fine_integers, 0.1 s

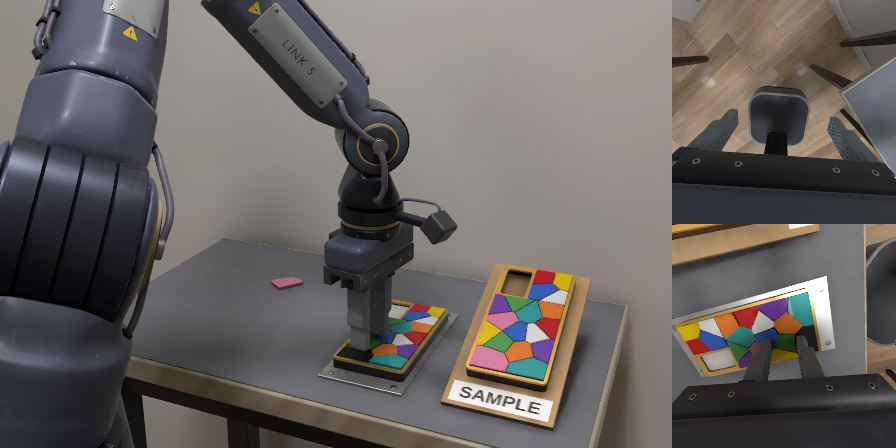R 233 -514 33, 0 -1 -100, -56 83 -1, 30. L 446 -7 251, 0 0 -100, 0 -100 0, 110. Base. Camera -485 -191 437, 88 -35 -33, -37 -93 0
23342,-51352,3263,-9125,30048,-127,3001,44578,-745,25066,-31396,2,30,11000,0,0,0

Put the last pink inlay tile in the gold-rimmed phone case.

23476,-51340,3912,-9191,30031,-114,3002,44597,-729,25058,-31407,1,14,11000,1,-1,-1
